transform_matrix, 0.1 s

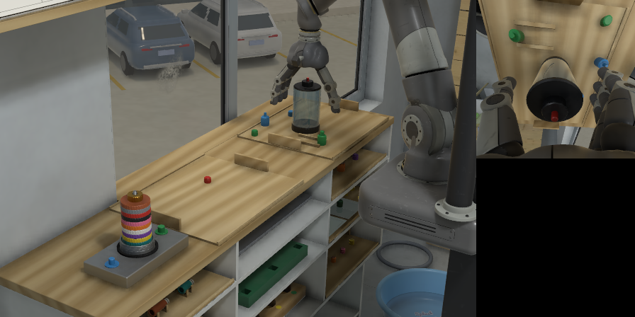R 542 -286 94, 0 0 -100, 100 8 0, 152, tips 0 -89 176, 30 87 178, 0 86 178, -30 86 178. Base. Camera -487 1555 812, 52 -76 -39, -82 -57 1
matrix: -0.081 0.997 0.003 0.542 0.997 0.081 0.000 -0.286 0.000 0.003 -1.000 0.094; gripper: 0.152; thumb: 0.000 -0.089 0.176; index: 0.030 0.087 0.178; middle: 0.000 0.086 0.178; ring: -0.030 0.086 0.178
base: 0.000 0.000 0.000

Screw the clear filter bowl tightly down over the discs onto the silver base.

matrix: -0.082 0.997 0.003 0.542 0.997 0.082 0.000 -0.286 0.000 0.003 -1.000 0.094; gripper: 0.143; thumb: 0.000 -0.085 0.176; index: 0.030 0.081 0.178; middle: 0.000 0.080 0.178; ring: -0.030 0.081 0.178
